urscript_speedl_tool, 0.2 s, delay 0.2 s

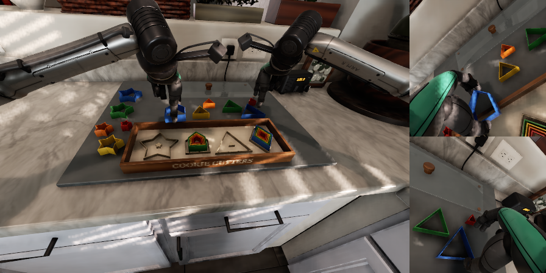R 196 234 462, 0 100 2, 22 -2 98, 59, tips 15 10 125, 24 84 126, 6 84 126, -10 40 66, -21 39 59. L -70 235 362, 0 100 0, 12 0 -99, 55, tips 15 -12 124, 24 -82 125, 6 -81 126, -10 -41 57, -22 -40 52. Base. Head -11 31. Camera 317, 4 67 74, 100 -6 0

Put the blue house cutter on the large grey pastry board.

speedl(in_tool([-0.037, -0.144, 0.001, 0.01, -0.02, 0.65]), a=5) # right
rq_move(97) # right
set_thumb([0.000, 0.000, 0.000]) # right
set_index([0.000, 0.000, 0.000]) # right
set_middle([0.000, 0.000, 0.000]) # right
set_ring([0.000, 0.000, 0.000]) # right
set_little([0.000, 0.000, 0.000]) # right
speedl(in_tool([-0.102, -0.144, -0.002, 0.00, 0.00, 0.00]), a=5) # left
rq_move(147) # left
set_thumb([0.000, 0.000, 0.000]) # left
set_index([0.000, 0.000, 0.000]) # left
set_middle([0.000, 0.000, 0.000]) # left
set_ring([0.000, 0.000, 0.000]) # left
set_little([0.000, 0.000, 0.000]) # left
set_base([0.000, 0.000, 0.00])
set_head([0.00, 0.00])
